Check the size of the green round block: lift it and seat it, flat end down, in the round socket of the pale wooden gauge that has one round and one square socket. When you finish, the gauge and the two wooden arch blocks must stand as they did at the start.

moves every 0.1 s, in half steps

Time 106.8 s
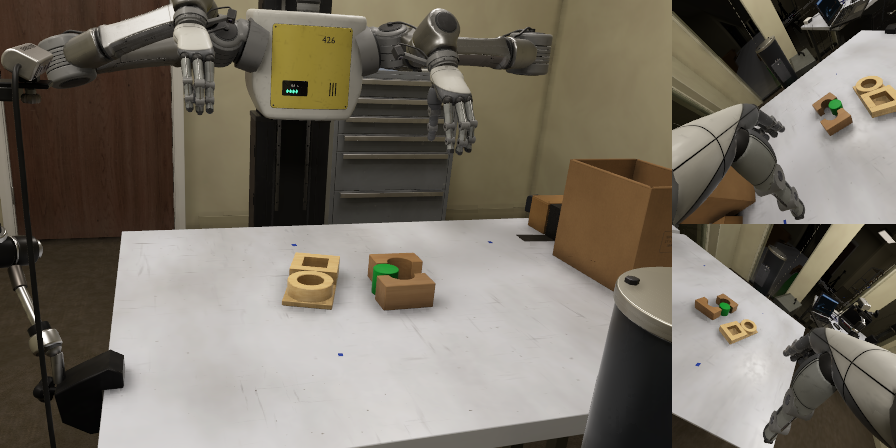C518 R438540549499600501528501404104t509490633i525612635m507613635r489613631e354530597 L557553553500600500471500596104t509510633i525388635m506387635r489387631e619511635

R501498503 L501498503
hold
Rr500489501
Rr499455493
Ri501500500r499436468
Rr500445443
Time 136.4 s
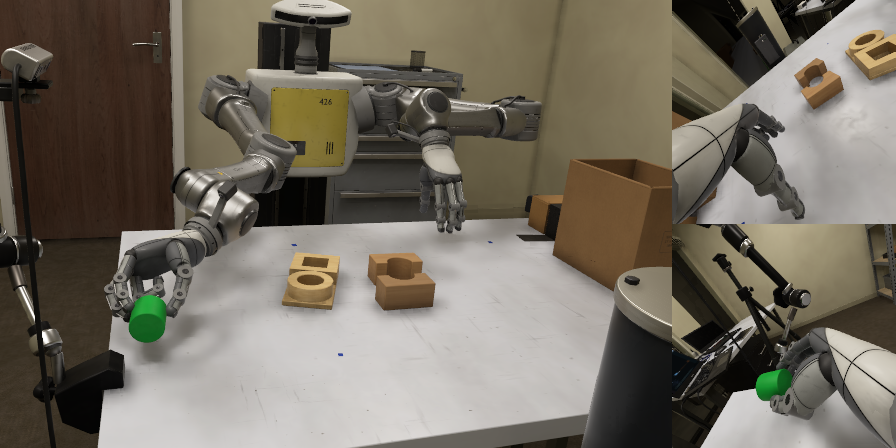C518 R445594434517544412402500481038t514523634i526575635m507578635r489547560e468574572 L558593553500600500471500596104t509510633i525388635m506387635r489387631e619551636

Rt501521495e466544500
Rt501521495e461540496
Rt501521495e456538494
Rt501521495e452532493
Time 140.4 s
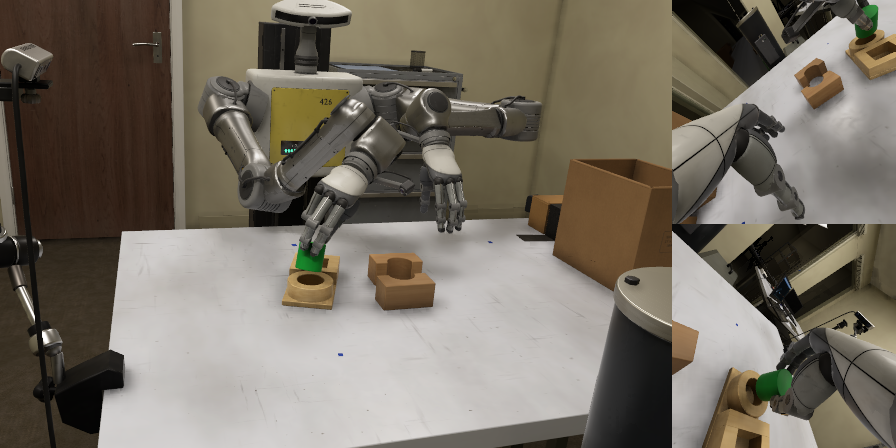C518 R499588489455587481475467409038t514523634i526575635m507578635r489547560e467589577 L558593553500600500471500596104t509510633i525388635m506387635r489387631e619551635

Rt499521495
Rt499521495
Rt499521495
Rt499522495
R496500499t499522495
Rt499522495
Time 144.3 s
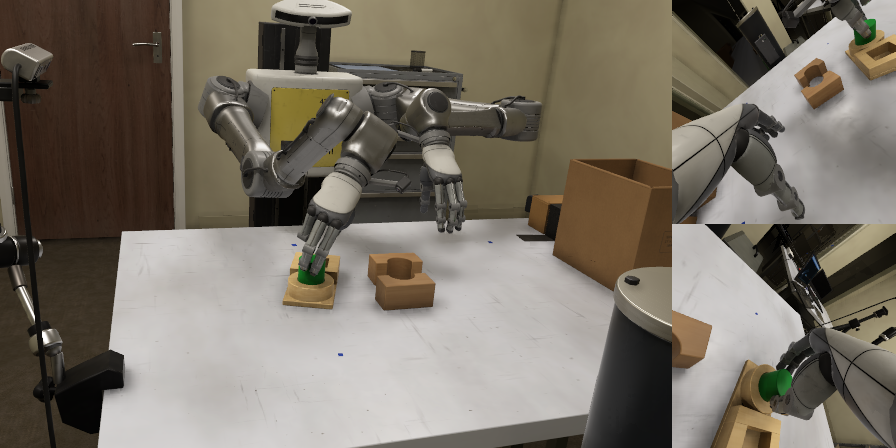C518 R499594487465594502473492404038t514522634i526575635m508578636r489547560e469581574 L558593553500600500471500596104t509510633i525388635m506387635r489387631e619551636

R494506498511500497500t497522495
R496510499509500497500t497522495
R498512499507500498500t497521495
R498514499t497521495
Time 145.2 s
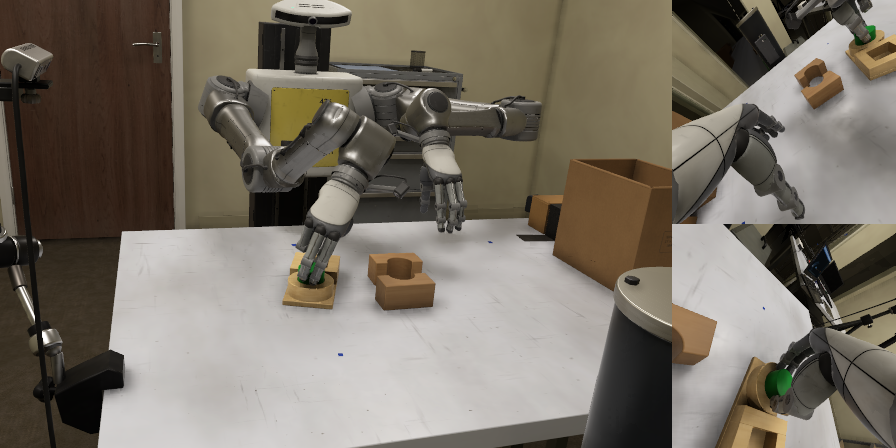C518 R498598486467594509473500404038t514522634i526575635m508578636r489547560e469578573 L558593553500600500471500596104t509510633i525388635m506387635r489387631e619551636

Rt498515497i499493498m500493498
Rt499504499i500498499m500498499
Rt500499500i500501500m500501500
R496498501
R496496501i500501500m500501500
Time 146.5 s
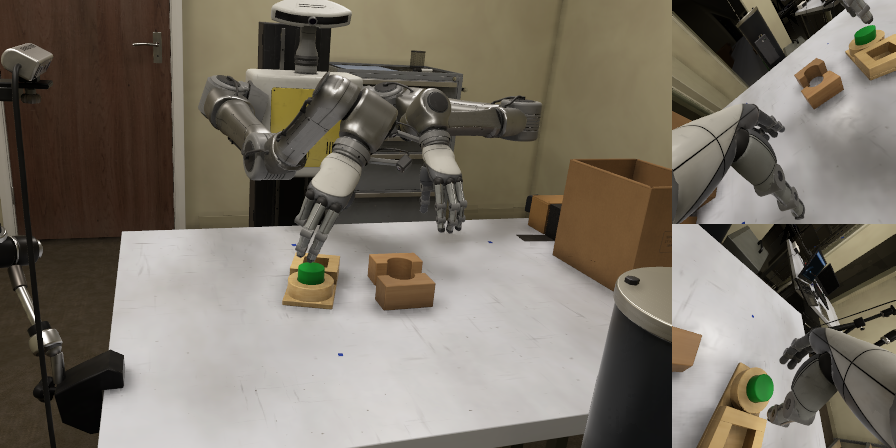C518 R498586486467594509473500404068t512509634i525592635m507593636r489545568e470569572 L558593553500600500471500596104t509510633i525388635m506387635r489387631e619551636

R495446503r500499503
R496458501
R497474501
Re497484497
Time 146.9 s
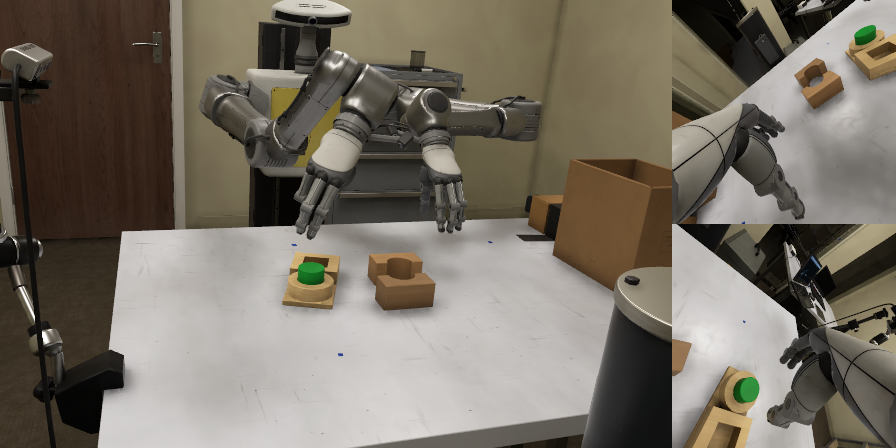C518 R498576486467594509473500404069t512508634i525593635m507593636r489544571e470563571 L558593553500600500471500596104t509510633i525388635m506387635r489387631e619551636

hold
hold
hold
hold
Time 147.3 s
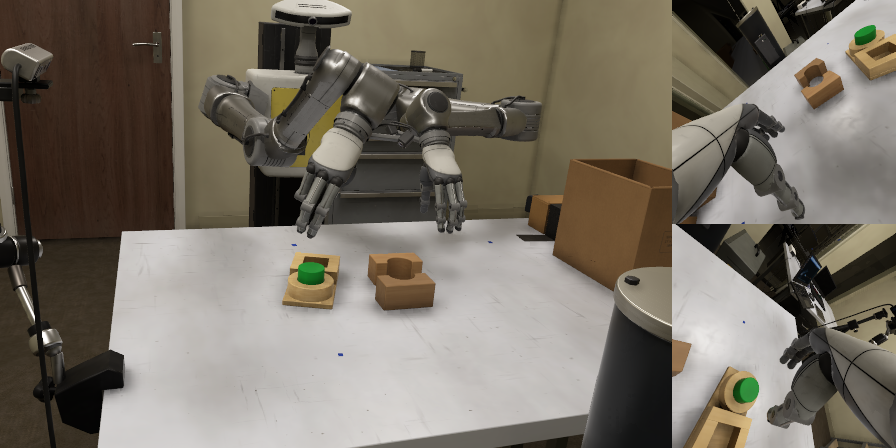C518 R498576486467594509473500404069t512508634i525593635m507593636r489544571e470562571 L558593553500600500471500596104t509510633i525388635m506387635r489387631e619551636

hold
hold
hold
hold
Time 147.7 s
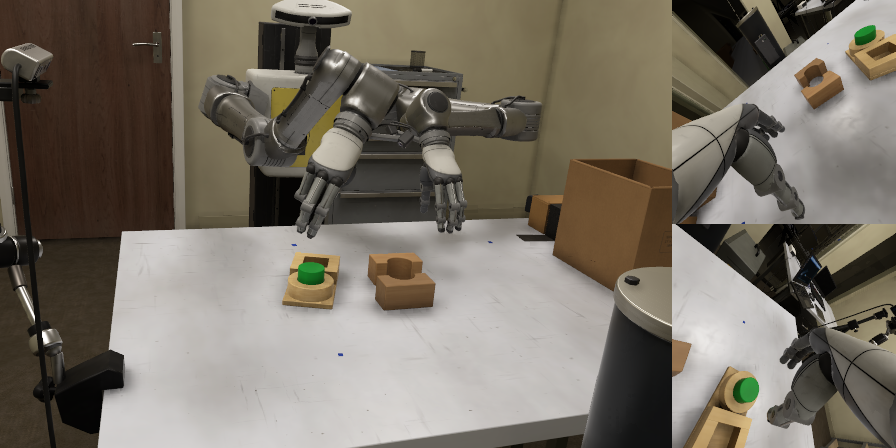C518 R498576486467594509473500404069t512508634i525593635m507593636r489544571e470562571 L558593553500600500471500596104t509510633i525388635m506387635r489387631e619551636

hold
hold
hold
hold
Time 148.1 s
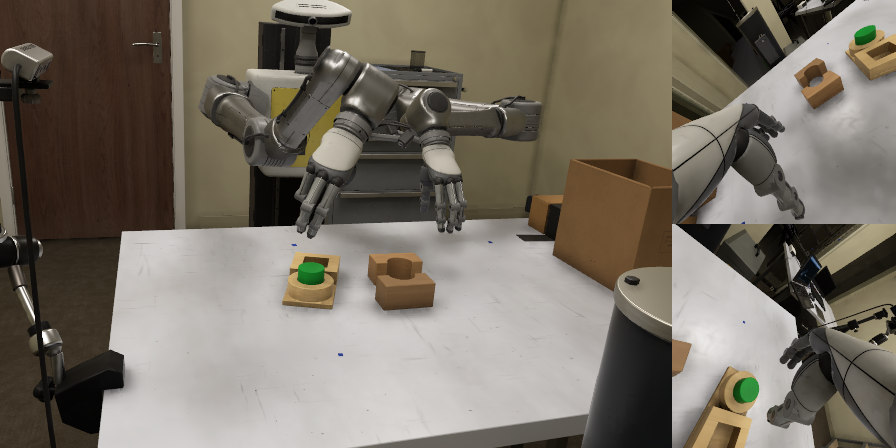C518 R498576486467594509473500404069t512508634i525593635m507593636r489544571e470562571 L558593553500600500471500596104t509510633i525388635m506387635r489387631e619551636

done
